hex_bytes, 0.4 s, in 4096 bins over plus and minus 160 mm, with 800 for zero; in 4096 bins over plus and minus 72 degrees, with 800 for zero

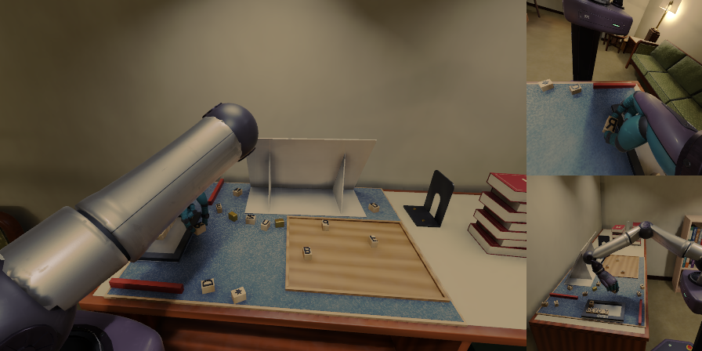R -186 458 615, 22 96 -20, -66 0 -75, 14, tips 15 27 124, 15 67 125, 7 45 63, -10 43 56, -22 42 51. Base. Camera 544, 0 44 90, 100 1 0

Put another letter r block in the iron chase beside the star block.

4767666F67017FFB6AFF6800800800800800800800800800800800800800800800800800800
